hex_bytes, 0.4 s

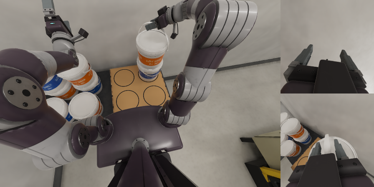R 59 338 584, -68 57 47, 57 0 82, 46. L -346 223 469, -28 -25 93, 14 -97 -22, 94. Base. Camera 898, 0 92 40, 100 0 0

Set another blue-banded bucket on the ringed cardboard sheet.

8128D67FC8008008008228007FD803800800800000800800800
